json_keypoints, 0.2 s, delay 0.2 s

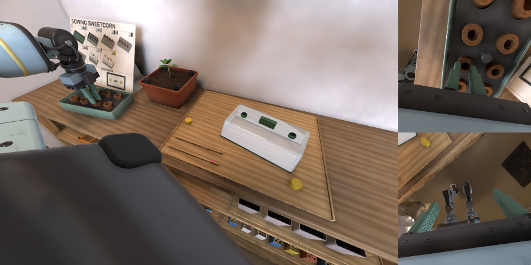R 339 -137 271, 0 0 -100, 0 -100 0, 110. L 237 719 64, 0 0 -100, 86 50 0, 18. Base. Head 46 48. Camera 193 57 411, 47 48 -74, 72 -70 0
{"right": {"points": [339.0, -136.5, 391.0, 339.1, -71.6, 270.9, 339.0, -201.6, 271.0]}, "left": {"points": [237.5, 719.5, 184.3, 253.5, 729.0, 64.3, 220.7, 709.9, 64.4]}, "base": [0.0, 0.0, 0.000], "head": [0.798, 0.831]}

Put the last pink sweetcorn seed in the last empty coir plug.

{"left": {"points": [236.9, 720.0, 195.8, 253.0, 729.5, 75.8, 220.3, 710.4, 75.9]}}
